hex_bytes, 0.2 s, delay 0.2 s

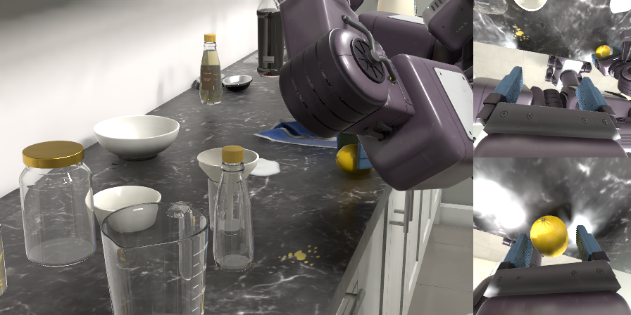R 217 451 1377, 0 100 1, -29 -1 96, 77. L 124 202 1158, 0 100 0, 33 0 94, 94. Camera 488, 0 31 95, 100 1 0

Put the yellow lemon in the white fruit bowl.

7FE7FD807800800800393800800800800800800000
